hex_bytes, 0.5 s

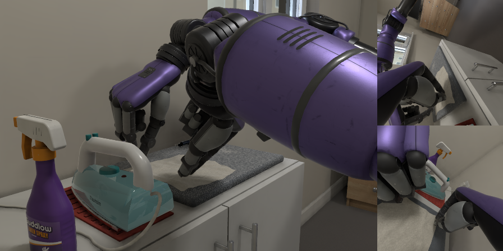R -130 243 848, -11 99 13, -78 0 -63, 0, tips 26 74 217, 29 93 219, 11 79 110, -18 75 98, -38 73 89. L -1 245 728, -49 81 31, -52 1 -85, 0, tips 26 -74 217, 29 -93 219, 11 -79 110, -18 -75 98, -39 -73 89. Camera 1112, 0 20 98, 100 1 0

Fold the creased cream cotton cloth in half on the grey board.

7DD7327C179271C767FFA7E471B84B7DA8C38528007E785A8077DF8428027EF84283276E7AA7FF77A7FFFFF7ED8DB8517E373085F80080B84280283083A80381A84A
